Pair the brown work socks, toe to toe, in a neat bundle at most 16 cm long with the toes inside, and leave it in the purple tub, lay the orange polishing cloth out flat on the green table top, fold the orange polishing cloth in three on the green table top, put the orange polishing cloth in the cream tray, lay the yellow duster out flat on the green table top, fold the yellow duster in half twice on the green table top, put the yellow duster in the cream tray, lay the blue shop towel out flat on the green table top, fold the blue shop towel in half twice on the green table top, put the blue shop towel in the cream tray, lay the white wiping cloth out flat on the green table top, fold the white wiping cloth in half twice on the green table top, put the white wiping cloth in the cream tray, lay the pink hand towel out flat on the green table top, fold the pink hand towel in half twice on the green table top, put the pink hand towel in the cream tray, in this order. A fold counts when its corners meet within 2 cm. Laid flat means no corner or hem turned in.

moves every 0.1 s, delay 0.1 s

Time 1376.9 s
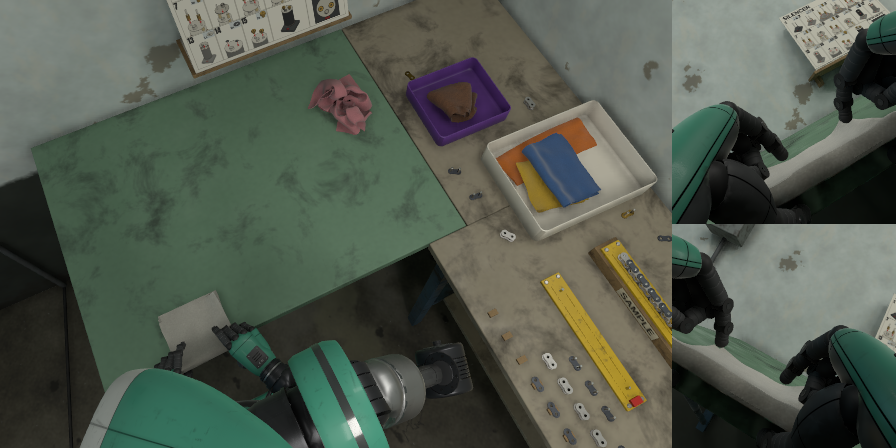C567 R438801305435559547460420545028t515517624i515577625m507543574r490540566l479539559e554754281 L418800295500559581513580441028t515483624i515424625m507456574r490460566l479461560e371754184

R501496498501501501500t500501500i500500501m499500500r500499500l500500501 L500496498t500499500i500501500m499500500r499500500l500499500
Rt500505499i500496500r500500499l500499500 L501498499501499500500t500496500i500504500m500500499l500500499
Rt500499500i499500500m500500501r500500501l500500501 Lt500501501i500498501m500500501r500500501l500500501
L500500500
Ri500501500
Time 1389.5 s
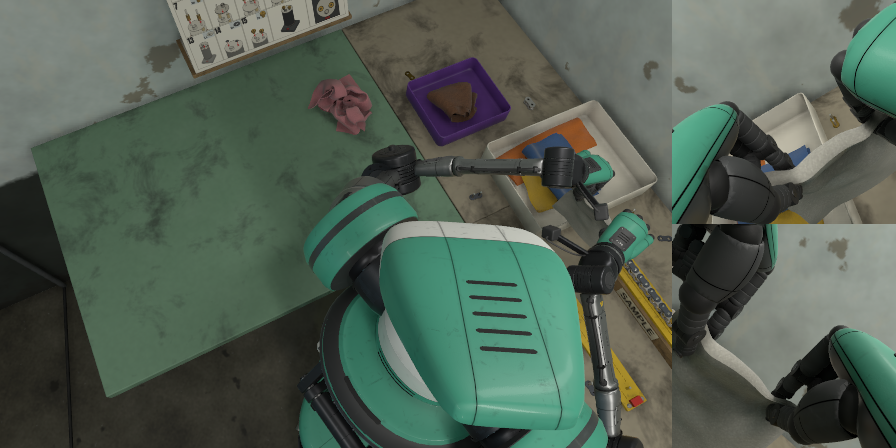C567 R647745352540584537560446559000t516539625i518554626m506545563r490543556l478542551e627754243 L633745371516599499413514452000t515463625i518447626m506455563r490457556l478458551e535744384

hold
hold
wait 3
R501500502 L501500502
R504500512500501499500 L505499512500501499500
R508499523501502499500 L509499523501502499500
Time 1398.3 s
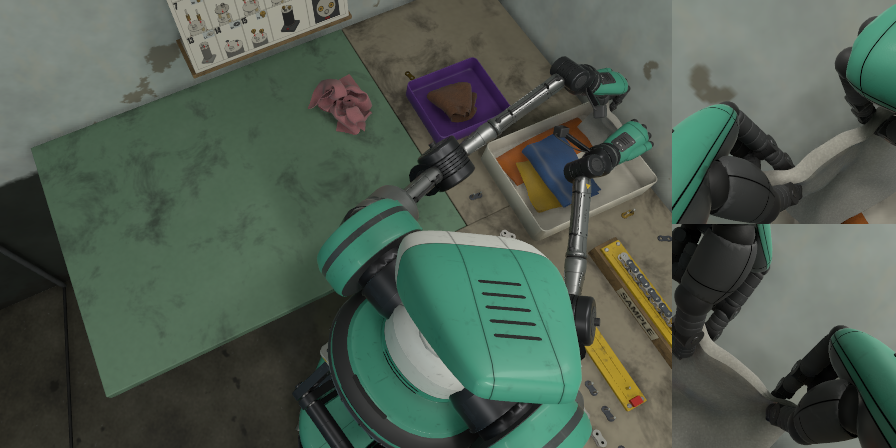C567 R677764417555575536562434543000t515539625i517554626m506545563r490543556l478542551e616748306 L667764438529596501409528469000t515462625i518447626m506455563r490457556l478458551e562742387

R501505499 L500505500
R500507500e502498500 L500507500
R500507500 L500507500
R500506500 L500507500
R499506499e502499499 L499506500
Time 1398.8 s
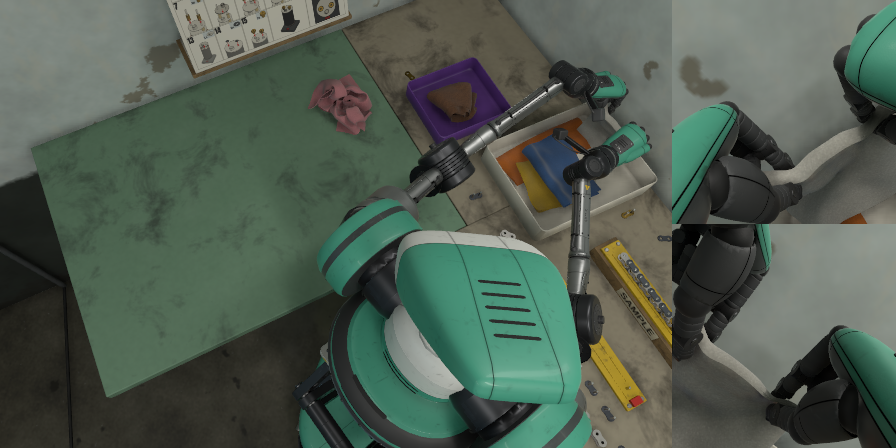C567 R677768417555575536562434543000t515539625i518554626m506545563r490543556l478542551e617748305 L667767438529596501409528469000t515462625i518447626m506455563r490457556l478458551e562743387

R498505499 L498505499
R497503498 L496503498
R495504498e505503497 L495504497
R494503497 L493503497
R493503496 L493503497
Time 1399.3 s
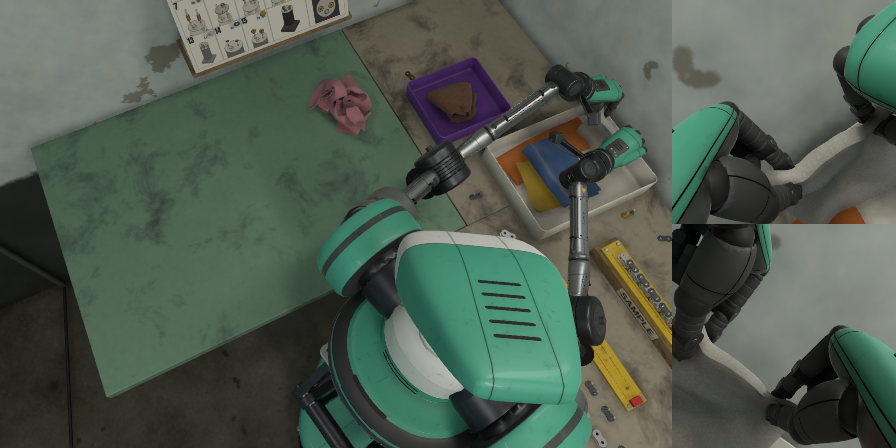C567 R675770416555575536562434543000t515539625i517554626m506545563r490543556l478542551e619748304 L666770437529596501409528469000t515462625i518447626m506455563r490457556l478458551e560747387

R492503496e505504494 L492502497
R491503496 L492502496
R494501497 L494501497
hold
L499500500
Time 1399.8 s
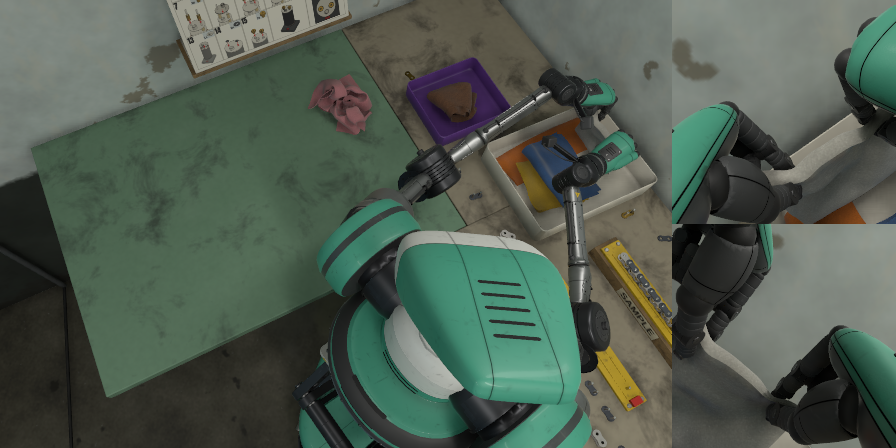C567 R672771415555575536562434543000t515539625i518554626m506545563r490543556l478542551e621751302 L663771436529596501409528469000t515462625i518447626m506455563r490457556l478458551e556751387

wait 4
R500499500
hold
hold
R498502498499500501500 L497503498500500502500
R495505496498500502500e505500497 L495506497499500503500
R493507495498500503500 L493508496499500504500
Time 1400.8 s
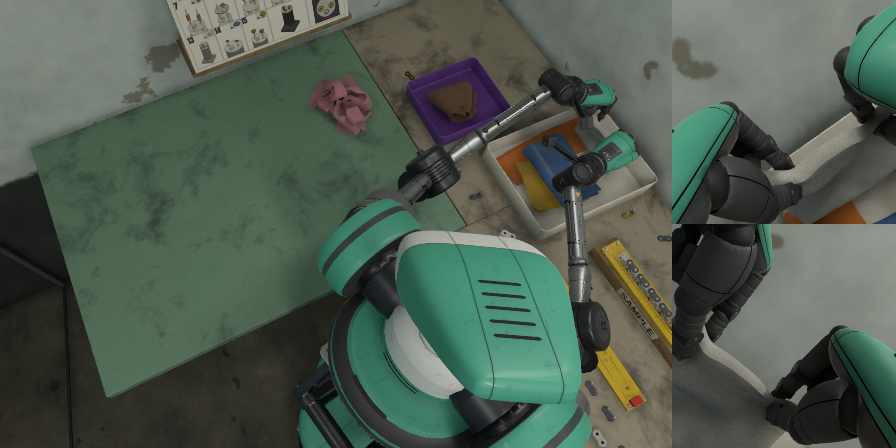C567 R672772414554576535563435543000t515539625i518554626m506545563r490543556l478542551e621751301 L662772435528596501409527469000t515462625i518447626m506455563r490457556l478458551e556752388

R493507496498500503500e505499497 L493507496499500503500
R493508496497500504500 L493508496499500504500
R493507496497500503500e504499498 L493509497498500504500
R492509496498500503500 L492509496499500504500
R492509496498500503500e504500497 L492509496499500503500
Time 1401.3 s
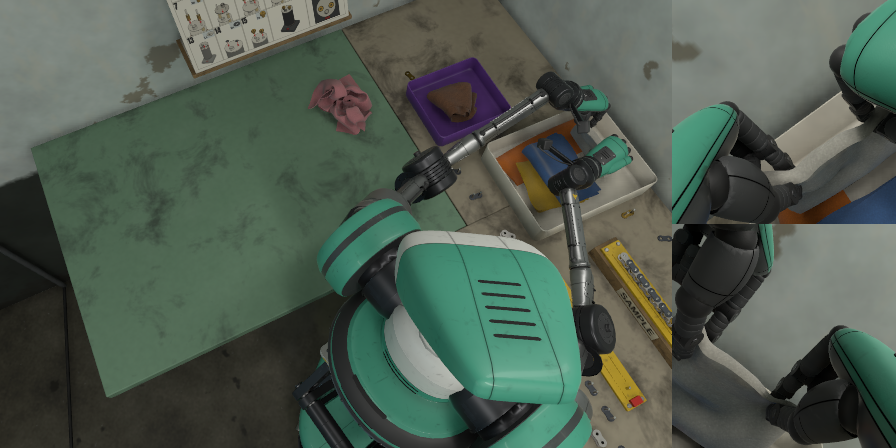C567 R668776412551580532566440546000t515539625i518554626m506545563r490543556l478542551e623751300 L658776434522598498407520468000t515462625i518447626m506455563r490457556l478458551e554754388

R492509496 L492508496
R491508496e504501496 L491509496
R490510495 L490510495
R491509495e504502496 L491509495
R491510495 L491509495
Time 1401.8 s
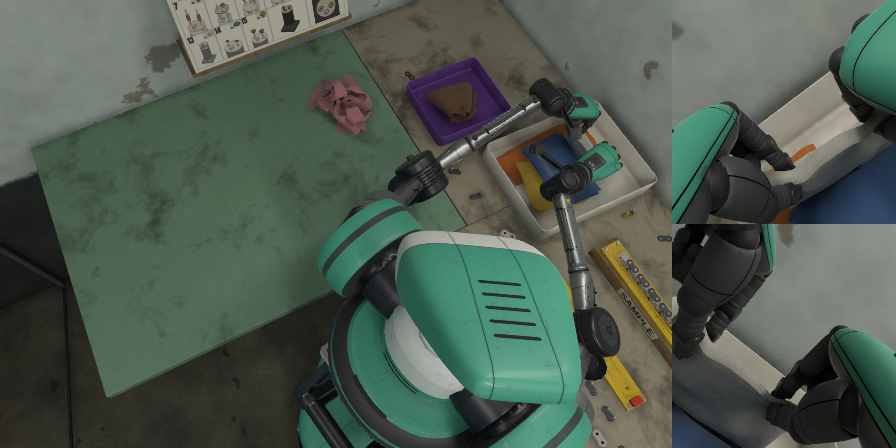C567 R663781410549582531567442547000t515539625i517554626m506545563r490543556l478542551e625752298 L654781431520598498407518468000t515462625i518447626m506455563r490457556l478458551e549759387

R491509495e504500497 L490510495
R490510495 L490510495
R491508496e504499497 L491509495500500501500
R491509495499500503500 L491509496499500503500
R492508495498499505500e505497497 L491509496498500506500
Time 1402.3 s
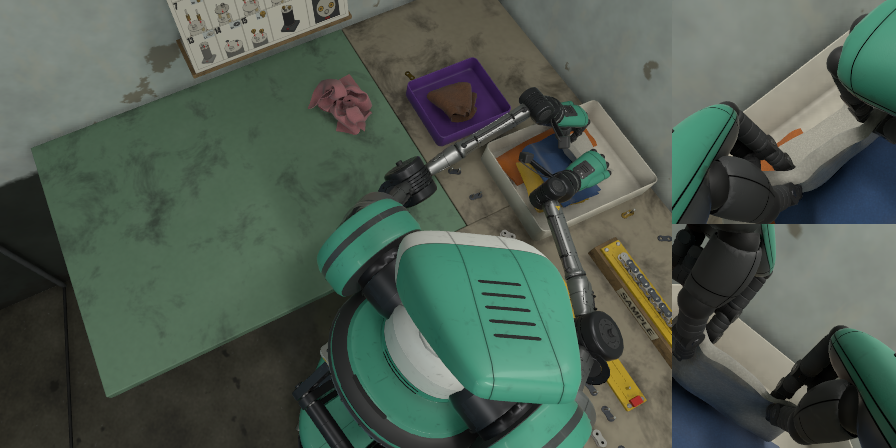C567 R659786408549582531567442547000t515539625i517554626m506545563r490543556l478542551e626753296 L649786429519598498407517468000t515462625i518447626m506455563r490457556l478458551e544764387

R491508495497499506500 L492508496497500507500
R492507496496499506500e505495498 L492507496498500507500
R492507496496499506500 L493507496498500507500
R494505497497499506500e505495499 L494506497498500507500
R495504497498499504500 L495504497498500505500
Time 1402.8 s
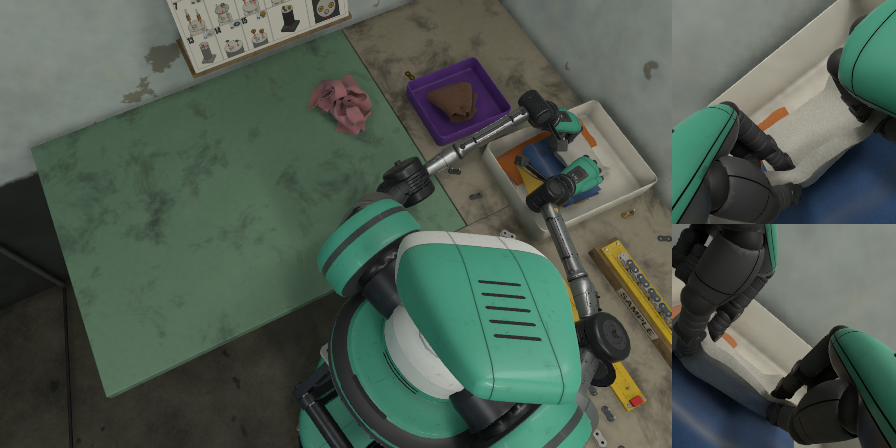C567 R654790406540588527572452551000t515540625i517554626m506545563r490543556l478542551e628751295 L645790427508600494406505467000t515462625i518447626m506455563r490457556l478458551e545763387

R496504497 L495504497
R495504497 L495504498
R496503498 L496503499
R497502498 L497503499
R498502499 L498502499
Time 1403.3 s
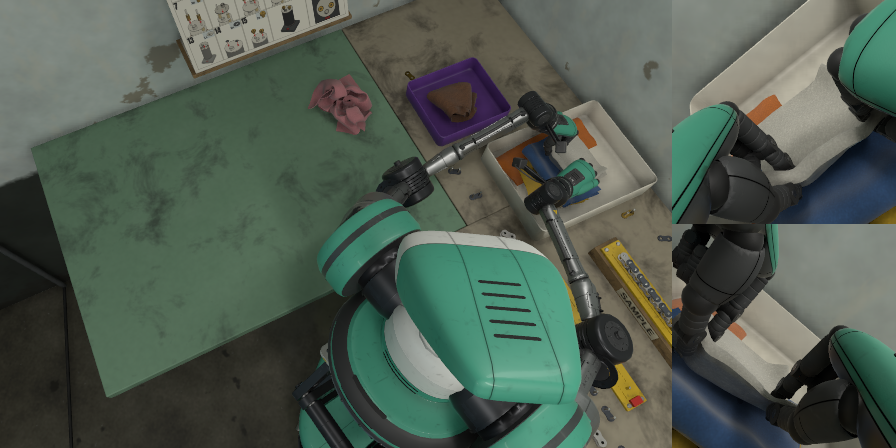C567 R652792404537589526572455552000t515540625i517554626m506545563r490543556l478542551e629752294 L643792426505600493405502467000t515463625i518447626m506455563r490457556l478458551e543764387

hold
hold
hold
R499501499t501512496i501486495m500500501r500500501l500499501 L499500499t501487496i500513495m500500501r500500501l500500501
R498502498t500507497i500492497m500499505r500499504l501498502 L497500499t501492498i499507498m500501505r500501502
R498503497t500497499i499503499m500499509r500498508l501499505 L496500499t501503499i498495499m500502508r500502505l501502505
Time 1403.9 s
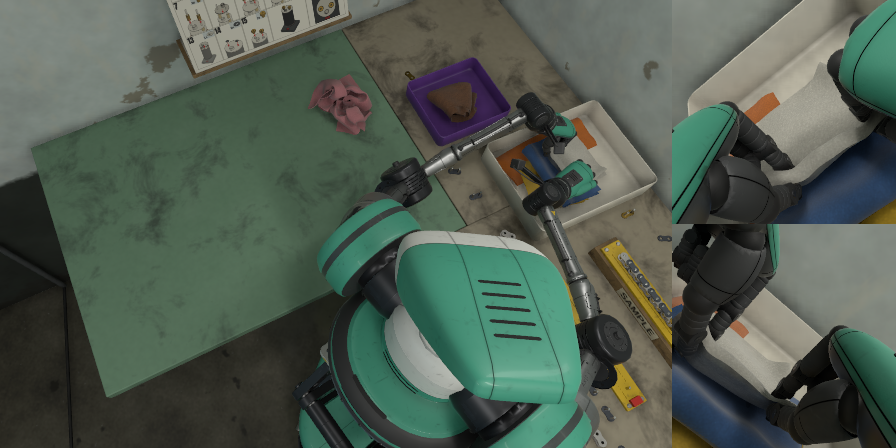C567 R652793404537589526572455552000t515539625i516554626m506544565r490542557l478541552e629752294 L642793425505600493405502467000t514463625i517447626m506456564r490457557l478458551e543764387

R497501498t500500499i500501499m500501507r500499505l501499505 L495499499t501499499i500497499m500500506r500502508l501503508
R496501498t500494500i499507499m500500503l500499503 L495500498t500505500i499492499m500500506
R495500498t500496501i499505500m500500502r500500502l500500502 L495499498t500503500i499495500m500500504r500501505
R495500497t500492500i499508500l500500502 L495499498t500507500i499492500m500500502r500500502
R495498496t500497500i500503500m500500502r500500502 L494498497t500503500i499497500m500500501r500500501
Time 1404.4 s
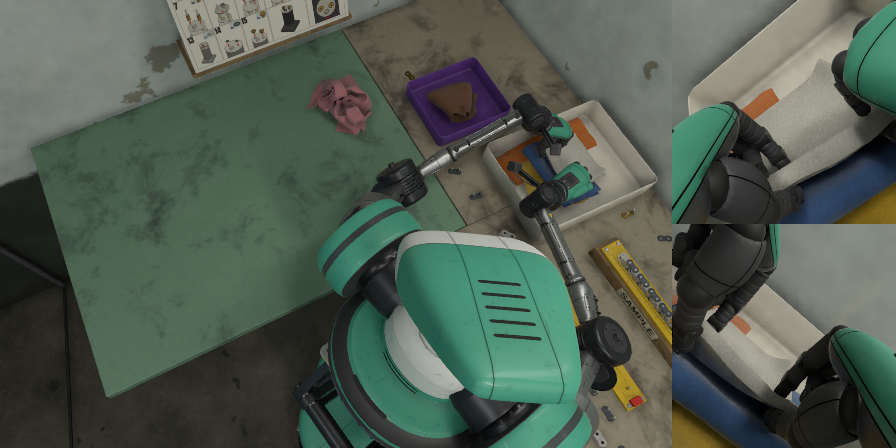C567 R650793403537589526572454552004t515533624i516560625m506544573r490541564l478540557e629753293 L640792425505600493406502467005t515467624i516439625m506456574r490460566l479461559e540766387

R494498496t500494500i499505500r500500502 L493498496t500505500i499495500
R493497496t500497500i499503500l500500501 L492496496i500497500
R491495497t500496500i499504500m500499501r500499501 L493494496
R492494496i500503500 L492494496t500502500i500498500
R492491496t500498500l501499501 L492491496
